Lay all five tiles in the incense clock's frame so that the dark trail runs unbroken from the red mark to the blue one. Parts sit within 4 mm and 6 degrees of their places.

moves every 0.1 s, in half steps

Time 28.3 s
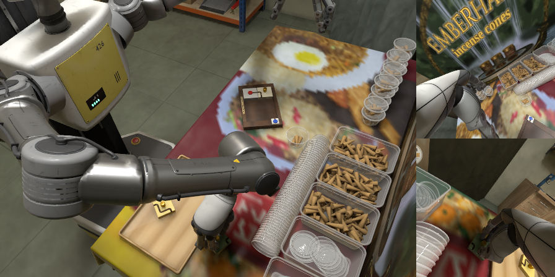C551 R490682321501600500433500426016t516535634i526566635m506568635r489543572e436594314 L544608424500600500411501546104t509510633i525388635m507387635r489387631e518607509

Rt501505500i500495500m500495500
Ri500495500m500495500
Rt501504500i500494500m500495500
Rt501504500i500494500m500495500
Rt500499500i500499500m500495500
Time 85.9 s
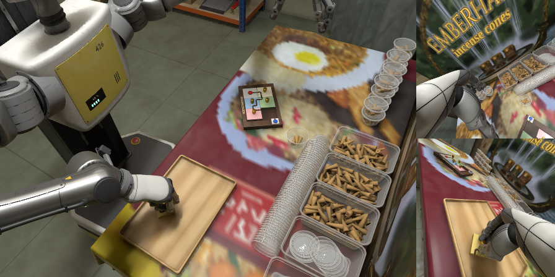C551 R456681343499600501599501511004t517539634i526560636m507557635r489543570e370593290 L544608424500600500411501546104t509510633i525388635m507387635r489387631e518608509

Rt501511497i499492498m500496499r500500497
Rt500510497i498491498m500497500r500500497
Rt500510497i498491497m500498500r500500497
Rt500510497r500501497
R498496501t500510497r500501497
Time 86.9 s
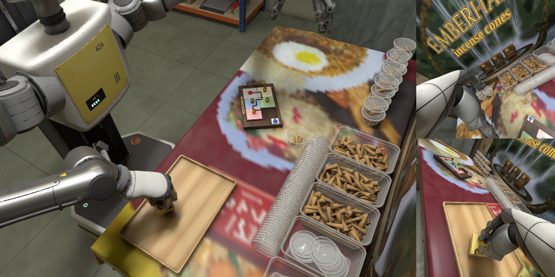C551 R456676343500600501599500510001t517540634i527560636m506555635r489545561e368592291 L544608424500600500411500546104t509510633i525388635m507387635r489387631e518608509

R515458515t500510496e518478507
R524460525500502500500t500510497i497491497
R533468536500504500500t500510497
R539480544500506500500t500510497
R545488550500508500500t499510497
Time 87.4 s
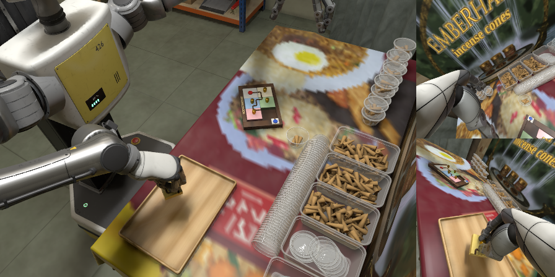C551 R464668351499600501600501507001t517540634i526560636m506555635r489547560e379586293 L544608424500600500411501546104t509510633i525388635m507387635r489387631e518607509

R550494555500508500500t499510497
R553498558499508498500t499510497m501500500e607480532
R556498561499508498500t499510497
R559496562499508498500t499510497
R562496563499510498500t499510497i498490496
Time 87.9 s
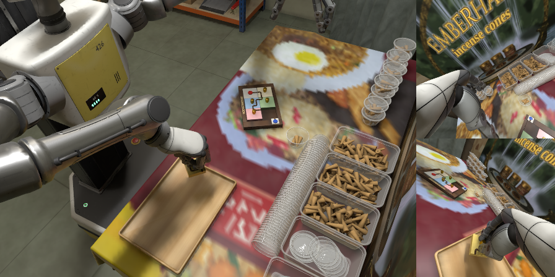C551 R479667366499600500600501499002t517540634i526560636m507555635r489547560e406581301 L544608424500600500411501546104t509510633i525388635m507387635r489387631e518607509

R562498565500510500500t499510497
R561500565500508500500t499510496e593496560
R561500567499508498500t499510497e588500564
R564500568499508498500t499510497e583502567
R563498567501508497500t499510497
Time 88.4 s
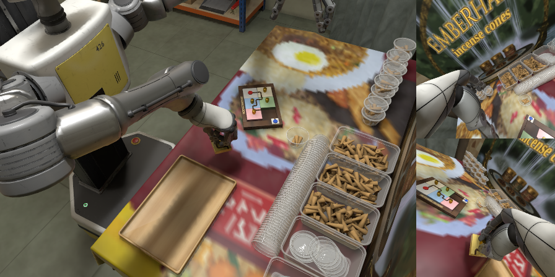C551 R497667384498600500600502491002t517540634i527560636m507555635r489547560e432581318 L544608424500600500411501546104t509510633i525388635m507387635r489387631e518607509

R561496567501508497500t499510497
R560496564501508497500t499510497
R558498560499508498500t499510497
R555498557499508498500t499510497
R554498555501510497500t499510497
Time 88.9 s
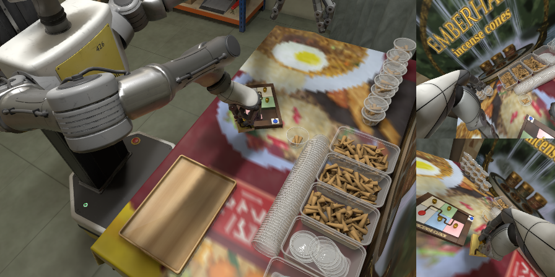C551 R514667401498600500598502483002t517540634i527560636m507555635r489547560e448583336 L544608424500600500411500546104t509510633i525388635m507387635r489387631e518607509

R552498552501510497500t499510496
R550500546501508497500t499510496
R547502545501506497500t499510496m500501500
R541504541499506498500t499510497
R535508535499506498500t499510497
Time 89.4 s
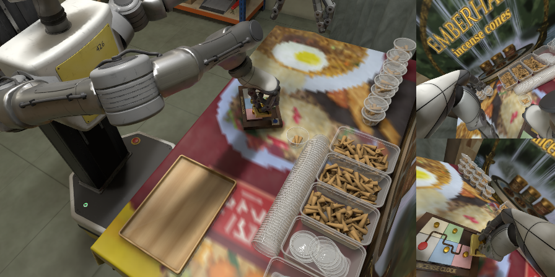C551 R527668413498600501597502476002t517540634i527560636m507556635r489547560e458588352 L544608424500600500411501546104t509510633i525388635m507387635r489387631e518607509

R528512529501504497500t499510497
R519518520501502497500t499510497
R511522511t499510497
R504520505t499510497
R500512500t499510497
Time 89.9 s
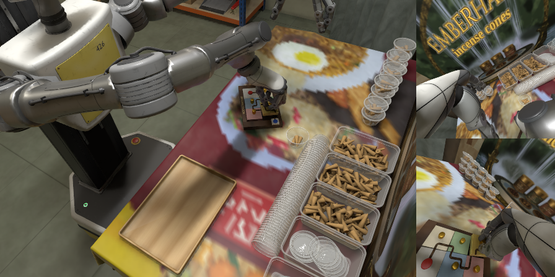C551 R533674420499600501596501473002t517540634i527560636m507556635r489547560e462593358 L544608424500600500411500546104t509510633i525388635m507387635r489387631e518607509

R499506498t498510497i497490496
Rt498510497
Rt498510497
Rt498510497
Rt498510496
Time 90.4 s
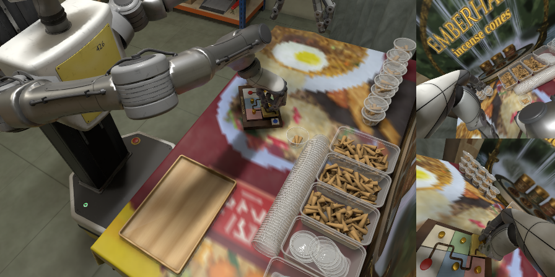C551 R533675419499600501596501473002t517540634i526560636m507556635r489547560e462593358 L544608424500600500411501546104t509510633i525388635m507387635r489387631e518607509

Rt498510496
Rt498510496
R497496497t498510497
Rt498510497
Rt498510497
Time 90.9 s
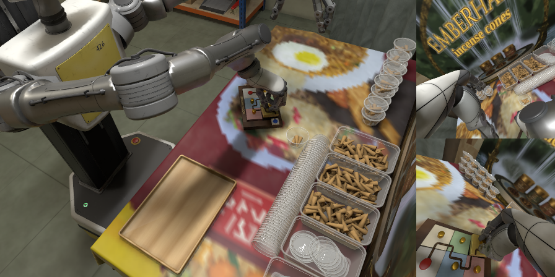C551 R533675419499600501596501473002t517540634i526560636m507556635r489547560e462593358 L544608424500600500411501546104t509510633i525388635m507387635r489387631e518607509

Rt498510497
Rt498510497
R496498500500502500500t498510497
R496498500499506498500t498510497
R496498500498508494500t498510497
R496500500498510494500t498510497
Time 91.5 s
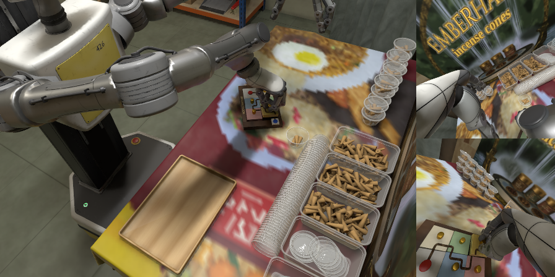C551 R533675419501600500595499470002t517540634i526560636m507556635r489547560e462592359 L544608424500600500411500546104t509510633i525388635m507387635r489387631e518607509

R496500500498510494500t498510497
R497500497t498510497
R497500497t498510496
Rt498510496
Rt498510496
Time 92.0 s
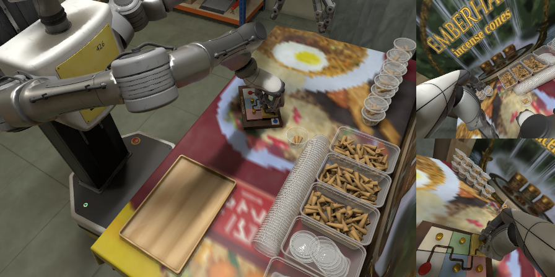C551 R533675419503600499594497465002t517540634i526560636m507556635r489547560e462592361 L544608424500600500411500546104t509510633i525388635m507387635r489387631e518607509

Rt498510497
Rt498509497
Rt497509497
R500498500t497510497i497489496
Rt497510497
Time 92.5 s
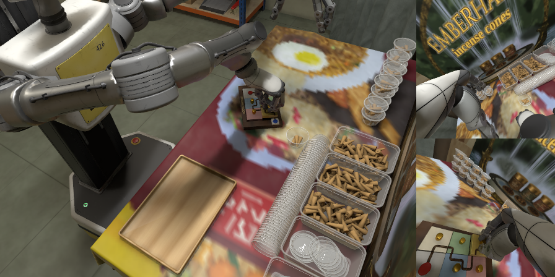C551 R533675419503600499594497465002t517540634i526560636m507556635r489547560e463592361 L544608424500600500411501546104t509510633i525388635m507387635r489387631e518607509

Rt497510497
R497500499t497510497i498490496
Rt497510497
R497502499t497510497i497489496
R497502499t497510497
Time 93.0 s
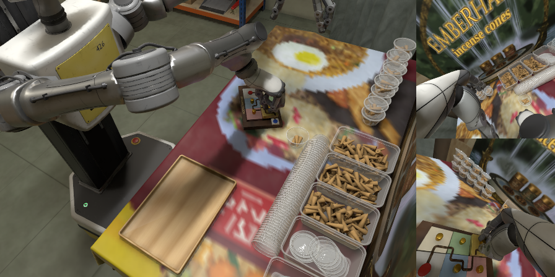C551 R533676419503600499594497465002t517540634i527559636m507556635r489547560e463592361 L544608424500600500411501546104t509510633i525388635m507387635r489387631e518607509

R497502499t497510496
R497502499t497510497i497490496
R498502501t497510497i498490496
R498502501t497510497
R497502499t497510496
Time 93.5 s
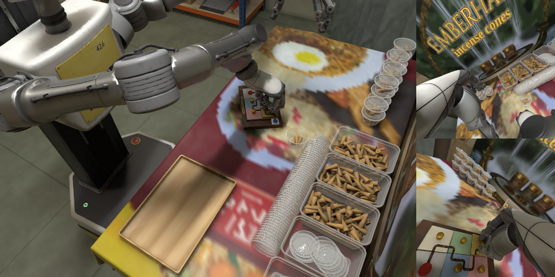C551 R533677419503600499594497465002t517540634i526560636m507556635r489547560e463593362 L544608424500600500411501546104t509510633i525388635m507387635r489387631e518607509

R497502499t497510497i497490496
R497502499t497510497
R498502501t497510497
R498502501t497510496
Rt497510496
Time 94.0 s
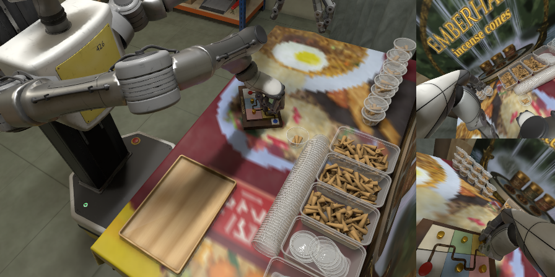C551 R533679419503600499594497465002t517540634i526560636m507556635r489547560e463594362 L544608424500600500411501546104t509510633i525388635m507387635r489387631e518607509

R497500499t497510496
Rt497510496
Rt497510497
Rt497510497
Rt497510497
Rt497508497i498493497
Rt499503499i499498499
Rt500499500i500501500
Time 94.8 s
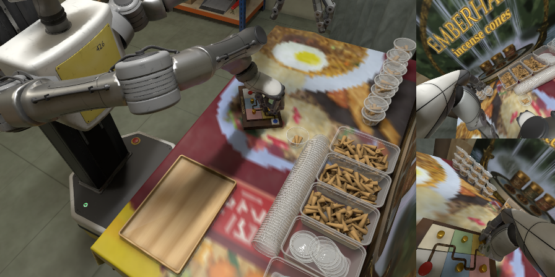C551 R533679419503600499594497465002t517540634i526560636m507556635r489547560e463594362 L544608424500600500411501546104t509510633i525388635m507387635r489387631e518607509

Rm500501500
Rt500499500m500502500
Rt500499500i500501500
Rt500497500i500503500m500505501
Rt499494500i500507499m500510500r500499503
